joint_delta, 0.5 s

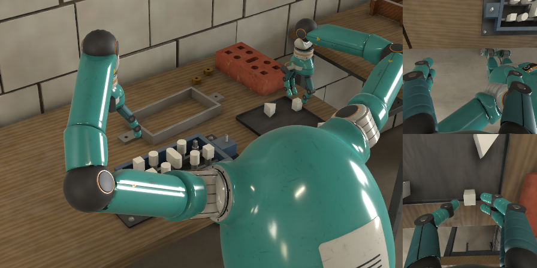R joints 90 92 -63 92 -81 88 -160, 507 -435 907, 0 0 -100, 100 5 0, 39, tips 0 -28 145, 12 28 147, -12 28 147. L joints 79 131 -11 115 -37 115 -53, 244 366 1184, 0 0 -100, 0 -100 0, 126, tips 0 75 145, 12 -74 147, -12 -74 147. Torso joints 402. Base. Camera -869 859 2059, 68 -45 -58, -54 -84 2

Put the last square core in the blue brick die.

R480492478503492462502501t500499500i500500500m500500500 L502497491507497495501500 T503 B500500500
